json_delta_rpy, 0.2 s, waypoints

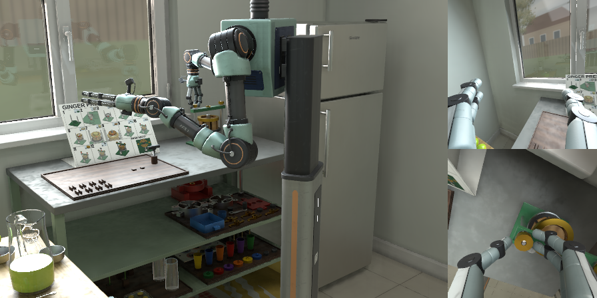R 581 -557 215, 0 0 -100, -6 -100 0, 33, tips 0 -26 146, 12 24 146, -12 25 147. L 549 250 373, 100 -2 8, -1 -98 -18, 126, tips 0 75 145, 12 -74 147, -12 -74 147. Base. Camera -517 1692 650, 37 -89 -26, -92 -38 -1

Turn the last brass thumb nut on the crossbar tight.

{"right": {"position": {"x": -1.7, "y": 0.1, "z": 0.5}, "rotation": {"roll": 0.1, "pitch": 0.1, "yaw": 30.0}, "thumb": {"thumb_x": 0.0, "thumb_y": -0.1, "thumb_z": 0.0}, "index": {"index_x": 0.0, "index_y": -0.4, "index_z": -0.1}, "middle": {"middle_x": 0.0, "middle_y": -0.2, "middle_z": 0.0}}, "left": {"position": {"x": -0.2, "y": -0.1, "z": 0.1}, "index": {"index_x": 0.0, "index_y": -0.1, "index_z": 0.0}, "middle": {"middle_x": 0.0, "middle_y": -0.1, "middle_z": 0.0}}, "base": {"forward": 0.2, "left": 0.2, "turn_left": 0.0}}
